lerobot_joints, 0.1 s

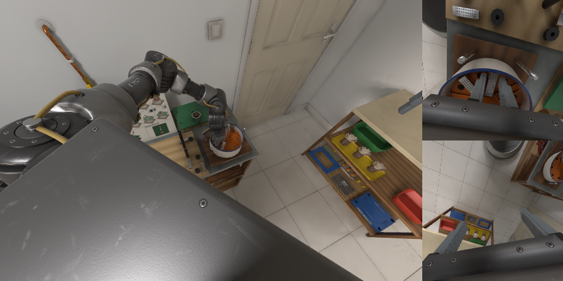R joints 131 25 -130 84 -74 38 141, 577 -290 537, 0 0 -100, 0 100 0, 110. L joints 72 29 -112 88 -58 -15 113, 480 241 91, 0 0 -100, 57 82 0, 26. Torso joints 914. Base. Head 32 59. Camera 108 36 814, 43 27 -86, 53 -85 0
{"right_j1.pos": 130.8, "right_j2.pos": 24.6, "right_j3.pos": -129.8, "right_j4.pos": 84.0, "right_j5.pos": -74.5, "right_j6.pos": 38.3, "right_j7.pos": 141.5, "right_grip.pos": 100, "left_j1.pos": 71.9, "left_j2.pos": 29.1, "left_j3.pos": -112.3, "left_j4.pos": 88.3, "left_j5.pos": -58.2, "left_j6.pos": -14.9, "left_j7.pos": 113.3, "left_grip.pos": 24, "t1.pos": 913.7, "forward.pos": 0.0, "left.pos": 0.0, "turn_left.pos": 0.0, "pan.pos": 32.1, "tilt.pos": 59.2}

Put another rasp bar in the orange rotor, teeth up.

{"right_j1.pos": 130.8, "right_j2.pos": 24.6, "right_j3.pos": -129.8, "right_j4.pos": 83.9, "right_j5.pos": -74.5, "right_j6.pos": 38.3, "right_j7.pos": 141.5, "right_grip.pos": 100, "left_j1.pos": 71.9, "left_j2.pos": 29.1, "left_j3.pos": -112.3, "left_j4.pos": 88.3, "left_j5.pos": -58.2, "left_j6.pos": -14.9, "left_j7.pos": 113.3, "left_grip.pos": 24, "t1.pos": 913.7, "forward.pos": 0.1, "left.pos": 0.1, "turn_left.pos": 0.0, "pan.pos": 32.0, "tilt.pos": 59.2}
